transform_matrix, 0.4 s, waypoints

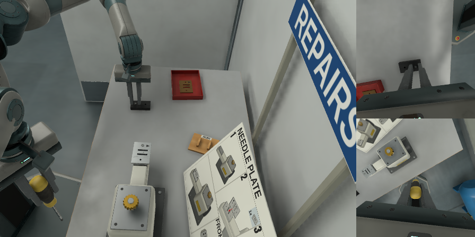R 397 -138 292, 0 0 -100, -42 -91 0, 29. L 371 412 35, 0 0 -100, -96 -28 0, 19. Base. Camera 724 -343 870, -15 64 -75, 96 27 4
right matrix: 0.905 -0.425 0.000 0.397 -0.425 -0.905 -0.001 -0.138 0.001 0.001 -1.000 0.292; gripper: 0.029
left matrix: 0.284 -0.959 -0.003 0.371 -0.959 -0.284 -0.004 0.412 0.003 0.004 -1.000 0.035; gripper: 0.019
base: 0.000 0.000 0.000

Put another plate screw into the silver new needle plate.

right matrix: 0.905 -0.425 0.000 0.396 -0.425 -0.905 -0.001 -0.138 0.001 0.001 -1.000 0.292; gripper: 0.000
left matrix: 0.284 -0.959 -0.002 0.371 -0.959 -0.284 -0.004 0.412 0.003 0.003 -1.000 0.028
